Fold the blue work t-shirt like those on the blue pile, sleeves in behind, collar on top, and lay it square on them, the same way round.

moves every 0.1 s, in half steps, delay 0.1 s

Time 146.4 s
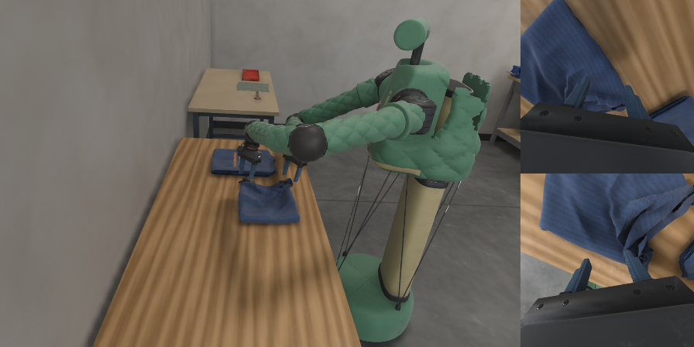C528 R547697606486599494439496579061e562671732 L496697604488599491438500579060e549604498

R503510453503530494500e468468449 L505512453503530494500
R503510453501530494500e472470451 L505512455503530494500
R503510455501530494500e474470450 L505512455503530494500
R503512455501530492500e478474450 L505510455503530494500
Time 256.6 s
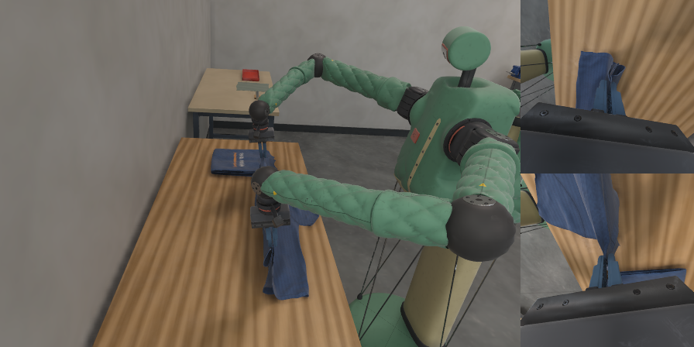C528 R510678615516599501401516496005e578588710 L516678463516599500401516497004e603591384

R445554498500502496500 L446552500500500496500e440528543
R446552500500502496500 L445554498500500496500e435530549
R448554500500500496500 L445554498500500496500e439532549
R446554500 L446554500500500496500e439538551
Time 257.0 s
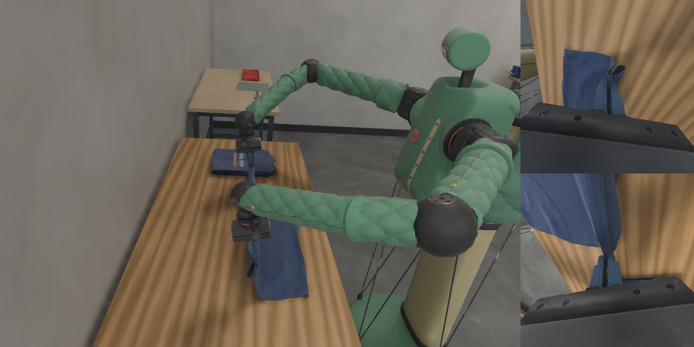C528 R498690614520598500402520497005e571595702 L504691462520598500402520497004e592596392

R445556498502500496500 L446554500e438538555
R445558498502500496500 L447558498500500496500e440540557
R447556498502500496500e469534459 L447558496500500496500e442544559
R446554500500500496500e457548434 L445554498500500496500e444546562
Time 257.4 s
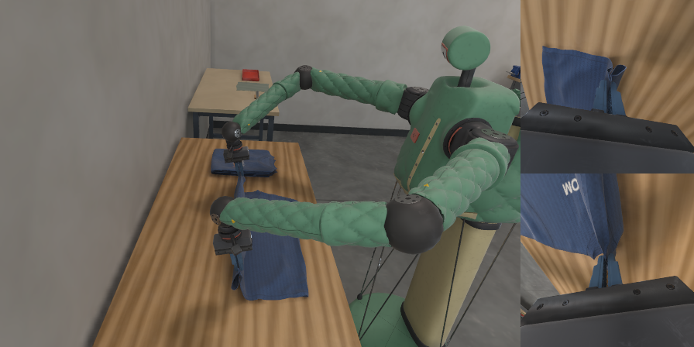C528 R486703614523597501403523497005e563602692 L492703462523597500403523497004e582603401

R445554498 L448554500500500496500e441548569
R447554498502500496500 L446550500500500496500
R446546500502500496500 L447546498
R447534498 L449536497500500498500
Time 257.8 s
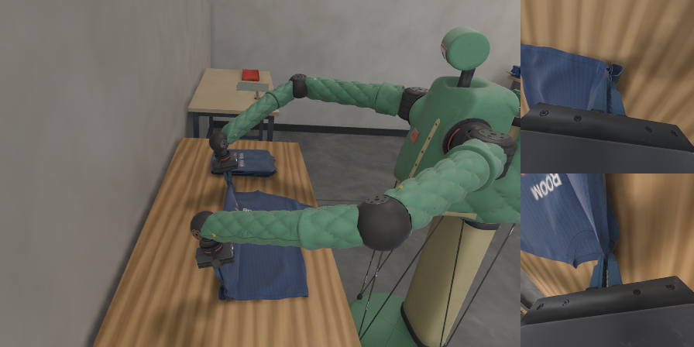C528 R475713613526597501403526497005e556610680 L482714461527596501404527496004e573611412

R454528499500500498500 L451528497500500496500
R456520499500500498500 L456520499
R460516500502500496500 L460514500500502498500e452538580
R466510500 L466510500500502498500
